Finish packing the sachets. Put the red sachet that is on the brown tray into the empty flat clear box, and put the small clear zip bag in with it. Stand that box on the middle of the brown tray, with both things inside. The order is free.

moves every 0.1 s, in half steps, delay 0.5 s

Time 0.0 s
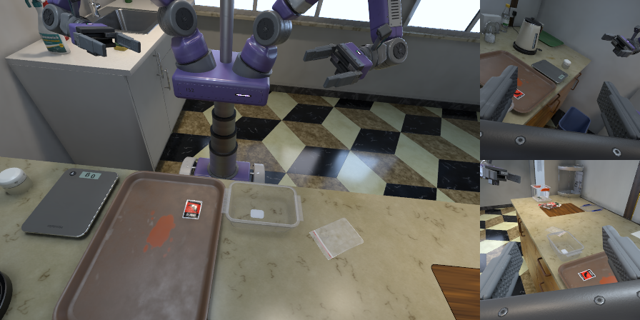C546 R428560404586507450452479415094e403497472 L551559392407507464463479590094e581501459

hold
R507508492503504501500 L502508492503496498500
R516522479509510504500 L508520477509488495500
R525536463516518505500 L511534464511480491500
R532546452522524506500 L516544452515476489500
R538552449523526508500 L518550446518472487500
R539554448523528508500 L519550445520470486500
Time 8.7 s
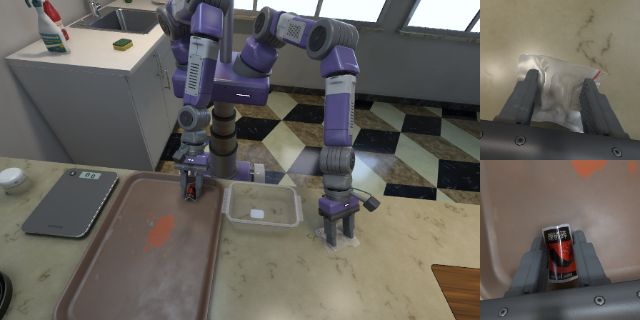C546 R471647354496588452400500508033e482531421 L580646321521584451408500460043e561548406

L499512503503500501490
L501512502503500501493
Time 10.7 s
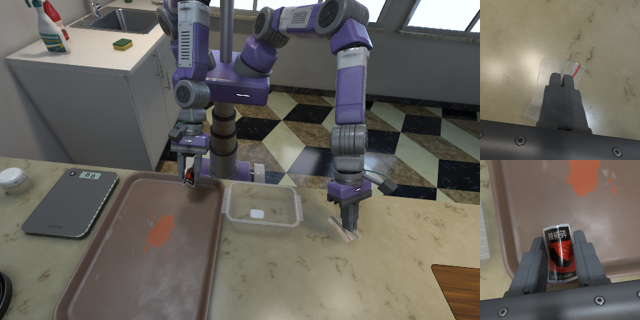C546 R472627354496588452400499508033e473515427 L580629321521585452408500460002e564536411

R453488474 L452482516504516500500
R428486463503500498500 L423478523505524502500
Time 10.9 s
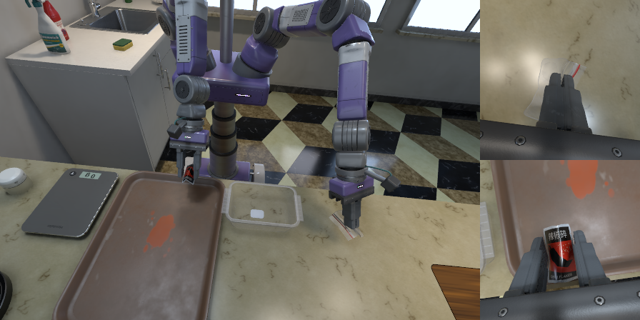C546 R472625354496588452400499508033e471514427 L580627321521585452408500460002e565535411

R417484455 L408482529508530502500
R411488452503502501500 L401490533510532501500
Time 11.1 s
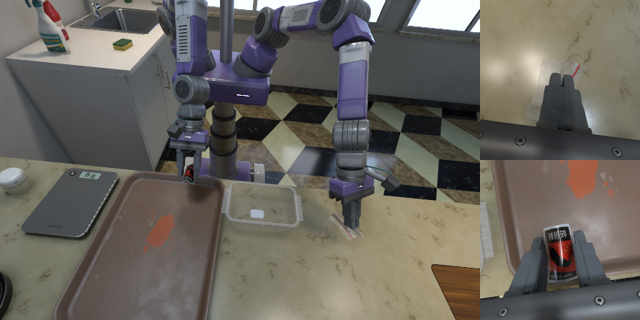C546 R472625354496588452400499508033e471514427 L580627321521585452408500460002e565535411

R411494452504502500500 L401496533510532501500
R411498452 L402500535508530502500e481480504
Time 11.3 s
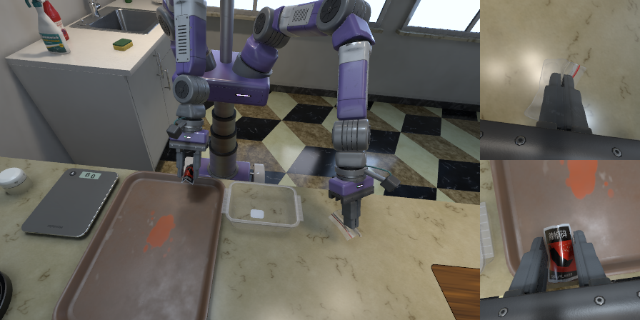C546 R470625353496588453400499508033e468514427 L578626322520585452407500462002e564534412

R408498451503500498500 L403506532508530502500e481488499
R411500452 L417522529508526502500e483502491
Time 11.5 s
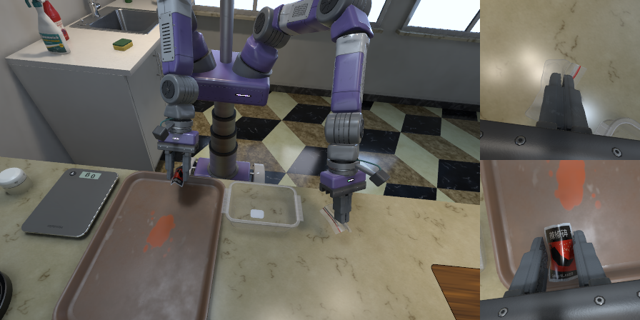C546 R463623349496589454400500508033e458514424 L570624324516586452405501470002e564530413

R411502452503500501500 L439544523506520503500
R419502454503500501500 L466564513504512502500
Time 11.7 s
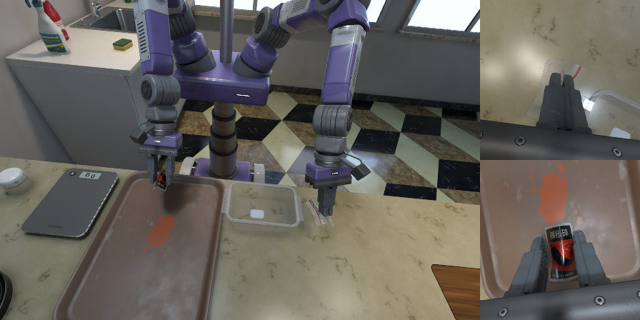C546 R453622344496589454400500509033e447515422 L560622328510588454402501482002e562526414

R423502458503500501500 L487576505
R439500466502500499500 L496572500
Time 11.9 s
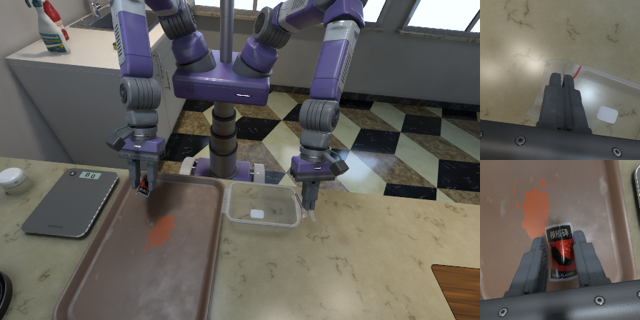C546 R443622339496590456400500509033e436519420 L549622332504589456400501493002e560524415

R455500477502500499500 L500560500499500498524
R477500488 L503540501
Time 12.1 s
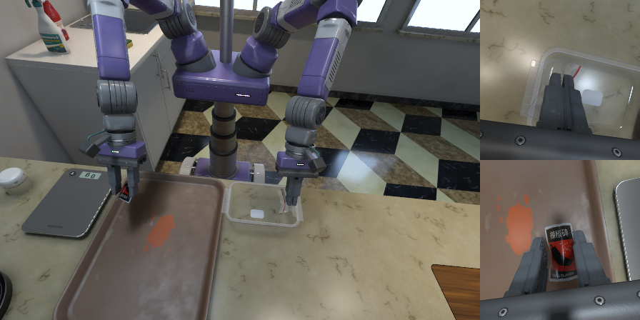C546 R433621334496590457400500509033e427524419 L540624335499591458400501503002e558524414

L502522499498500501500
hold
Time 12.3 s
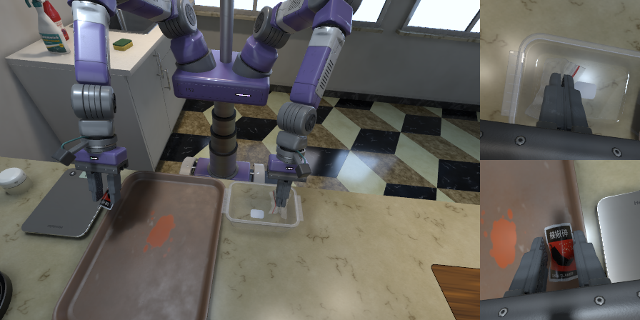C546 R424622329496591458400500509033e421530418 L536631337497591460400500508002e557527412

hold
L500500500
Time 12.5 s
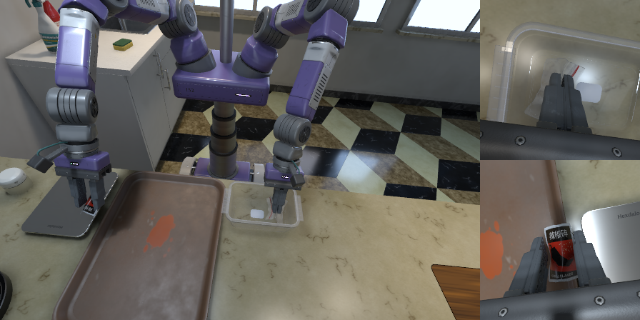C546 R417622325496591459400500509033e417535417 L535639337496592460400500508002e555531409

hold
R500500500
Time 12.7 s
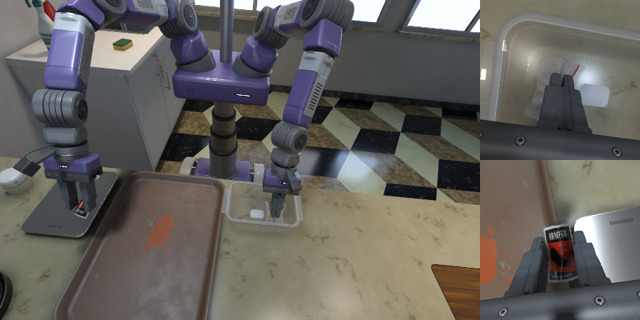C546 R414622324496592460400500509033e416538416 L535644337497591460400501509002e553534407

hold
hold
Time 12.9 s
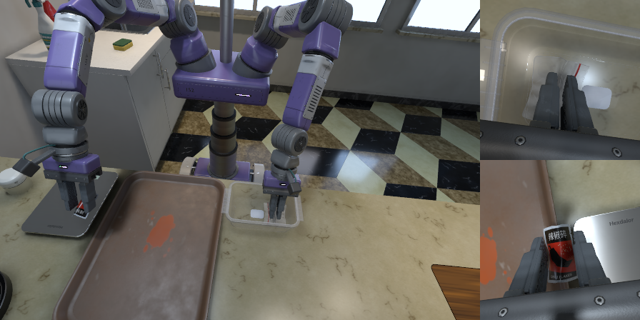C546 R414622324496591460400500509033e416538416 L535645337496591459400500509009e552535407

L500474504
L501444506
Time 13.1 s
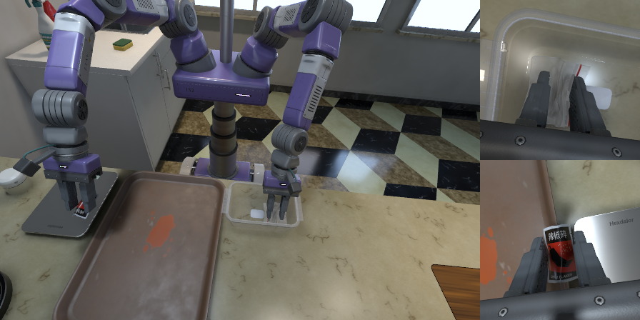C546 R414622324496591460400500509033e416538416 L535645336496591459400500508026e552535407

L505420509
L514416508500500500530
L540440498491500500500
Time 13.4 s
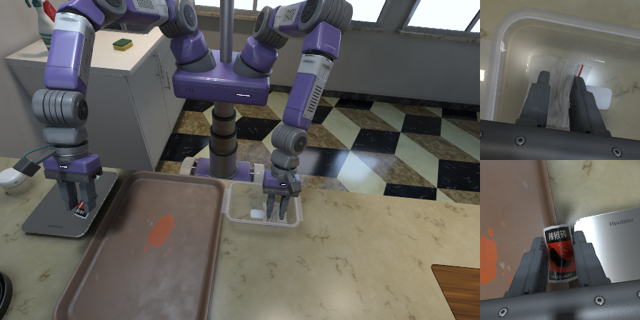C546 R414622324496591460400500509033e416538416 L535645337496591459400500509026e552535407

L565476488482500501500
L559498487482500501500
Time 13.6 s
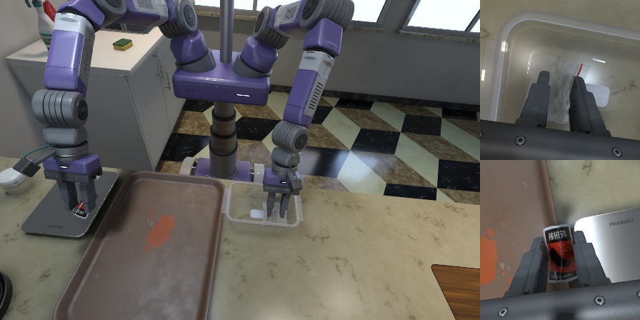C546 R414622324496591460400500509033e416538416 L535641337496591459400500508026e553533407

L541504491489500501500
L520502495494500501500
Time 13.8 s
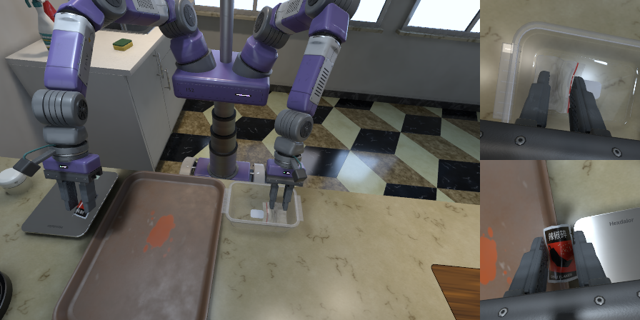C546 R414622324496591460400500509033e416538416 L536632338496591459400500508026e556528411

hold
hold
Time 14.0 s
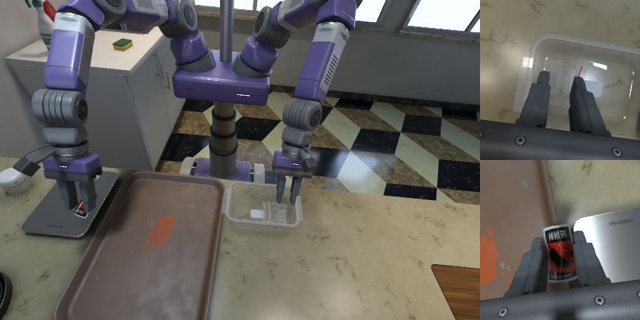C546 R414622324496591460400500509033e416538416 L541627337496589455400500508026e559523415

hold
hold
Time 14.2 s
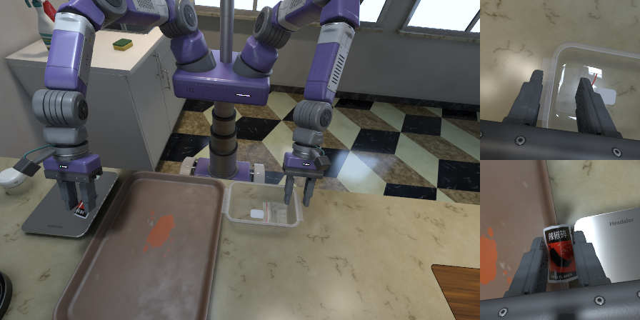C546 R414622324496591460400500509033e416538416 L547627336496586450400500508047e560522416

hold
L502522499
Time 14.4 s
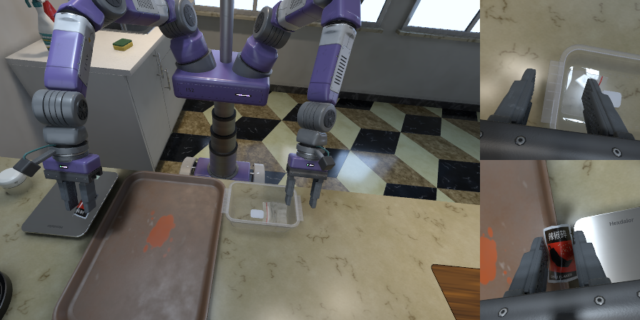C546 R414622324496591460400500509033e416538416 L549627336495585448400500508056e560522416

L503544498
L503554498
L502548499
L502528499
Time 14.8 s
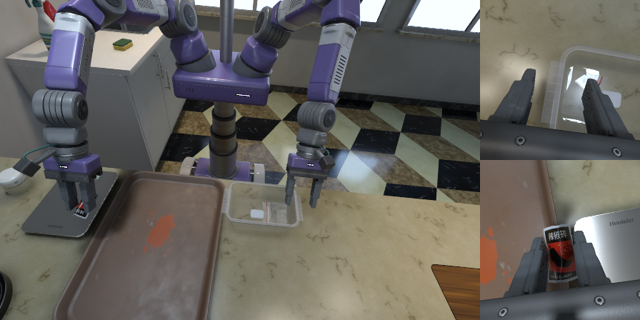C546 R414622324496591460400500509033e416538416 L549627336495585448400500508056e559522416

hold
hold
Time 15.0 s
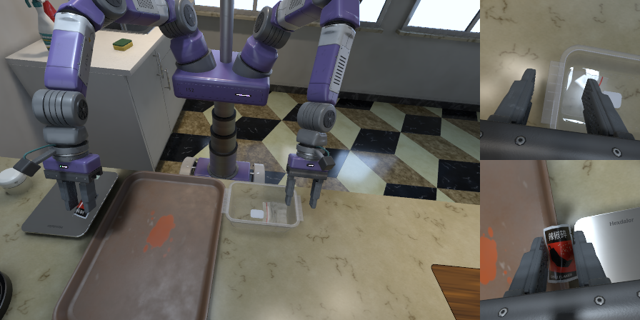C546 R414622324496591460400500509033e416538416 L549629336496585448400500508056e558522415

L501500502500500500460
L500500500500500500460
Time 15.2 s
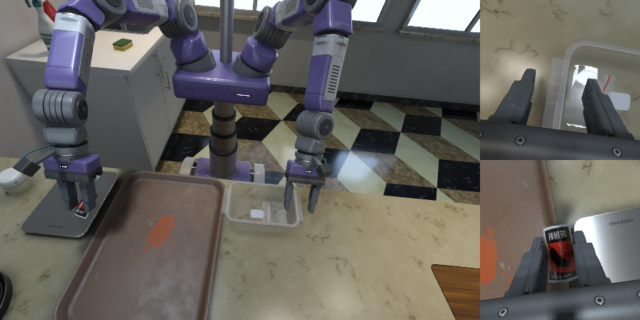C546 R414622324496591460400500509033e416538416 L549633335495585448400500508056e552525411

L500500500500500500460
hold
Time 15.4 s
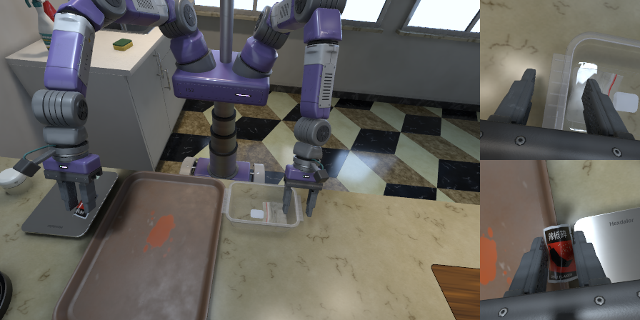C546 R414622324496591460400500509033e416538416 L549638335495585448400500509056e547527409

L500500500500500500460
L500500500500500500468
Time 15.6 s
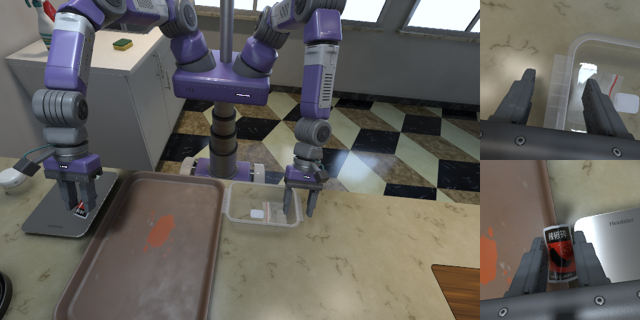C546 R414622324496591460400500509033e416538416 L550638335495585448400500508056e547527409

hold
hold
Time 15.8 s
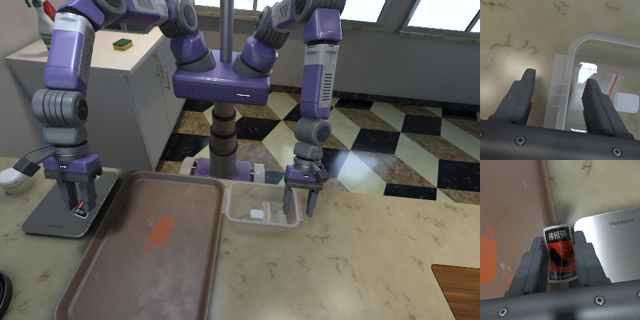C546 R414622324496591460400500509033e416538416 L550638335495585448400500509056e547527409

L500502500
L497496502502500503500e544500512
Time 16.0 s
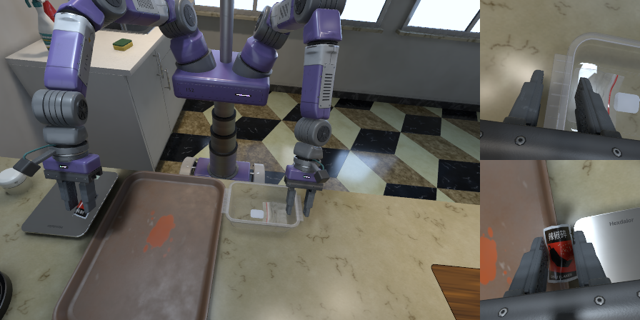C546 R414622324496591460400500509033e416538416 L550638335495585448400500508032e547527409

L497478499501500506500
L504456495
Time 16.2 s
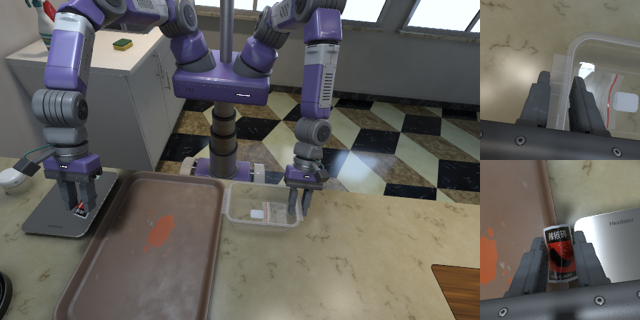C546 R414622324496591460400500509033e416538416 L550638335495585448400499509025e548527409

L501448497
L498456501
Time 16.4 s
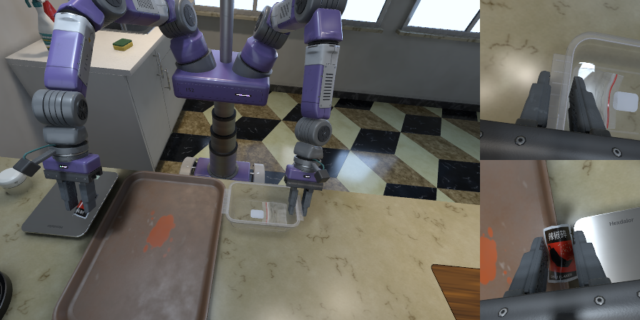C546 R414622324496591460400500509033e416538416 L550638336494585448400499509025e548527409

L497470502
L500486500
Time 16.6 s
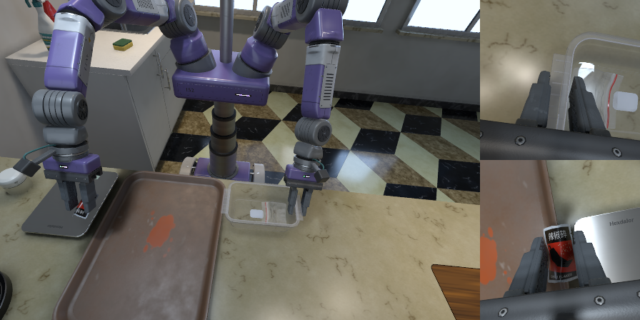C546 R414622324496591460400500509033e416538416 L549638336494585448400498509025e551527410

L500496500
hold
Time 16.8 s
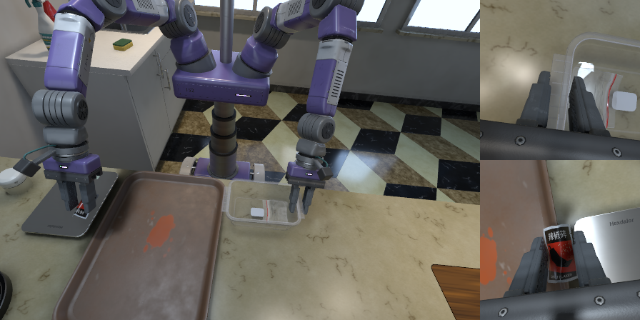C546 R414622324496591460400500509033e416538416 L550634335493585448400496508025e560527413

hold
L477500492
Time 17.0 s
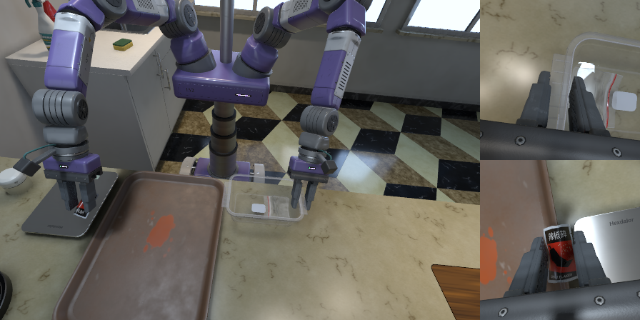C546 R414622324496591460400500509033e416538416 L550629335493585448400496508025e565525416

L454500485
L427500477
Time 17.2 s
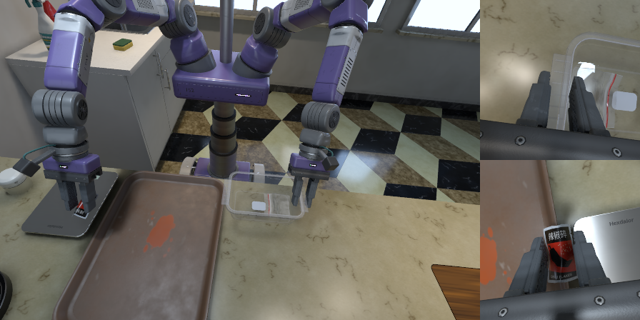C546 R414622324496591460400500509033e416538416 L549627336492585448400496508025e566524417

L410500471
L404500469
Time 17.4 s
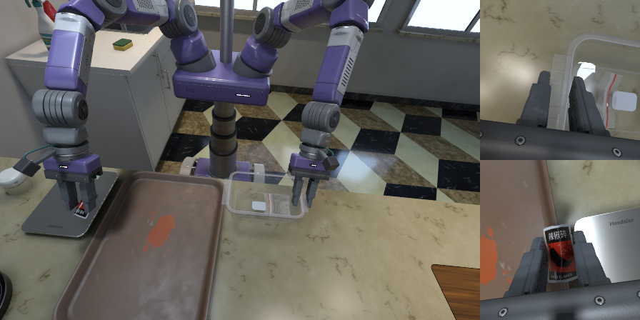C546 R414622324496591460400500509033e416538416 L549627335492585448400496508025e566524417

L404498469
L404498469
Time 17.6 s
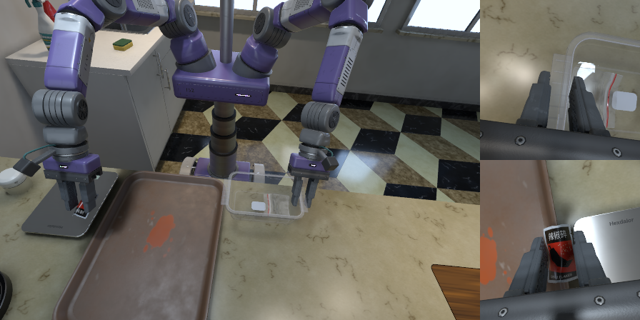C546 R414622324496591460400500509033e416538416 L549627335492585448400496508025e565524417

L404500469
L406500468500502500500
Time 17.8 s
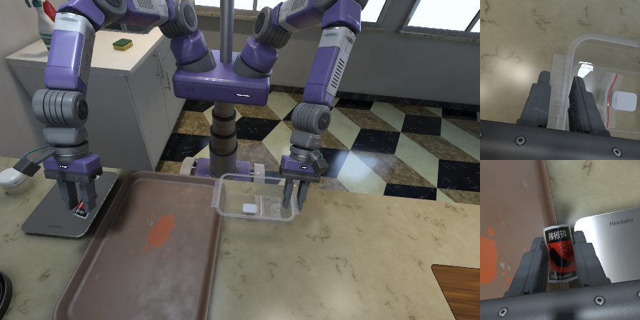C546 R414622324496591460400500509033e416538416 L543627333492585448400496508025e560525414

L403498468
L404498469
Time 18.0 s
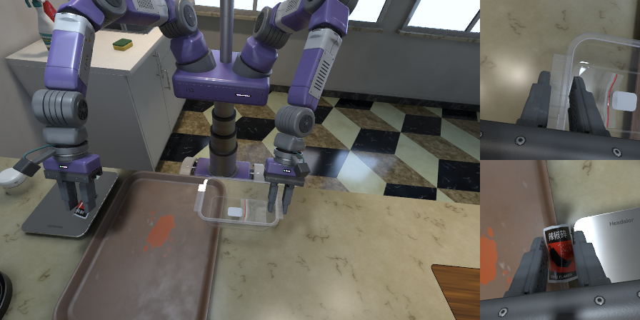C546 R414622324496591460400500509033e416538416 L530627329492585448400496508025e553526411

L404500469
L406506468
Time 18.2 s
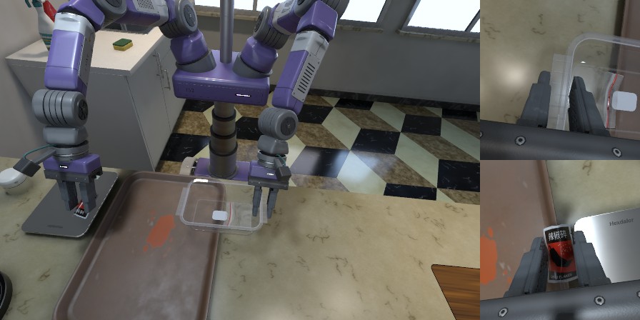C546 R414622324496591460400500509033e416538416 L520627326492585448400496508025e547529408

L412514472
L438528480
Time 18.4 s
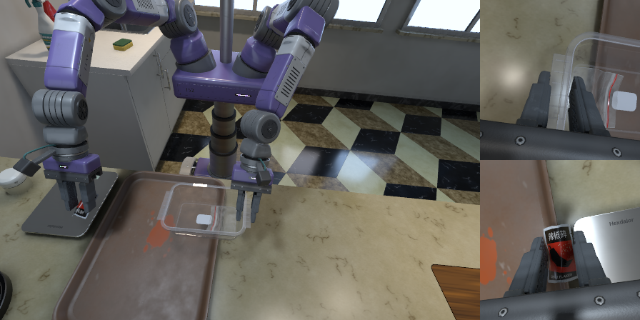C546 R414622324496591460400500509033e416538416 L509627323492585449400496509025e542532406

L464538489
L485538495
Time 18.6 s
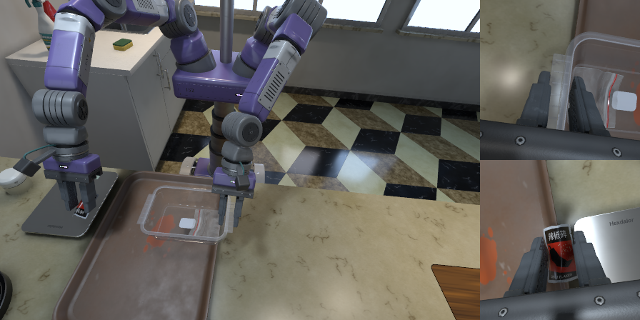C546 R414622324496591460400500509033e416538416 L499627319492586449400496509025e535537404

L496530498498500501527
L502520499
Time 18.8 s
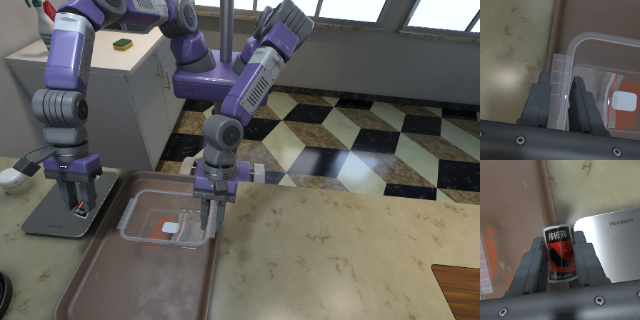C546 R414622324496591460400500509033e416538416 L488627316492586449400496509025e528543402

L500510500
L500506500
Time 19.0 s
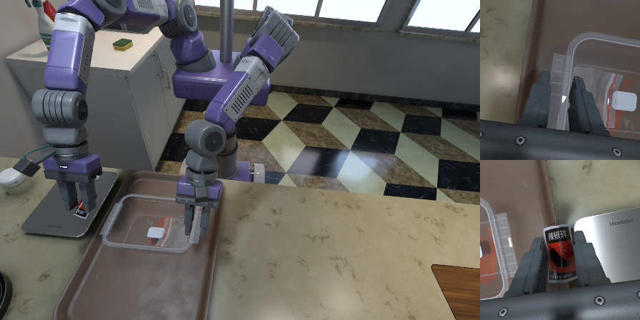C546 R414622324496591460400500509033e416538416 L481630314492586449400496509025e522549401

hold
hold
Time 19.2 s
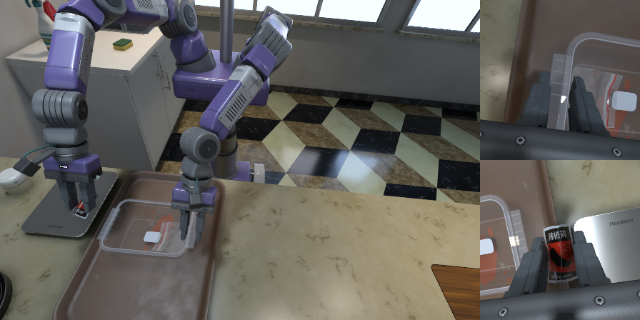C546 R414622324496591460400500509033e416538416 L479634313492585449400496509025e520554401

hold
hold
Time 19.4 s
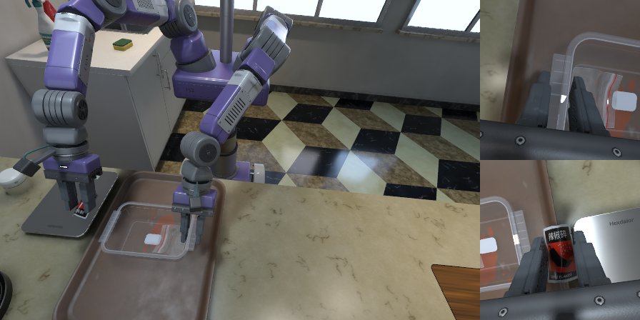C546 R414622324496591460400500509033e416538416 L479637313492585448400496509025e520555401

hold
R525500491 L500474504
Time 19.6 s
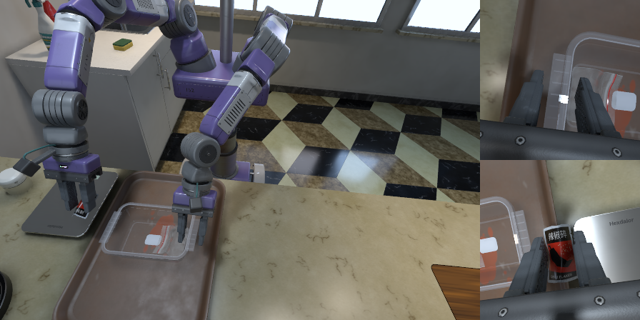C546 R414622324496591460400500509033e416538416 L479637313492585448400496509046e519556401

R555502483 L503446510
R581504477500498500500 L517424518
R592508471 L533422530502502499500
R593520470 L553432541
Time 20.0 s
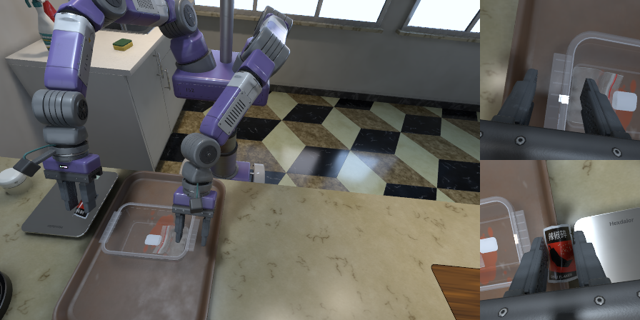C546 R414622324496591460400500509033e416538416 L479638313492585448401496509052e520556401

R582538474500498500500 L569448548502502496500
R553560484 L579454550e555418536
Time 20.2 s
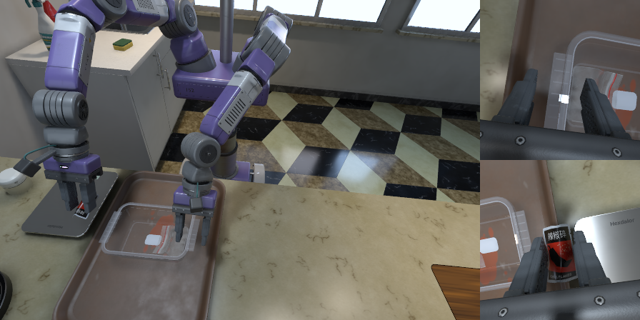C546 R416622323496591460400500509033e417538416 L479636313492585448400496509052e520554401

R526574492 L577456551502502496500
R505572497 L572458549
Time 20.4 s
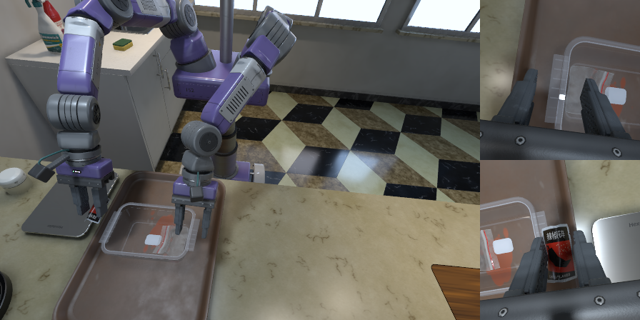C546 R424622321497591460400500508033e422540413 L480628315492585448401496509052e523546402

R500562500498500501513 L567464545502502496500
R500542500 L556470535
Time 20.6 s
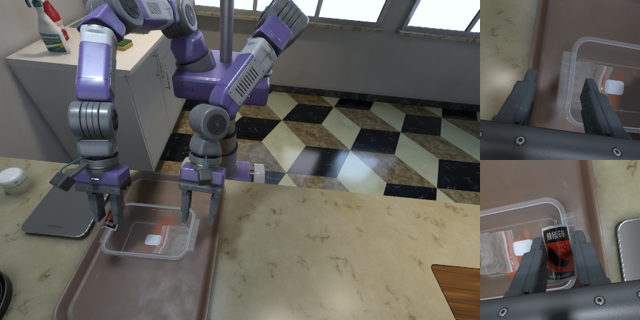C546 R434624317497591460400500508033e429543410 L485620319492585448401496510052e529536404

R500524500 L540478526503500498500
L520490514
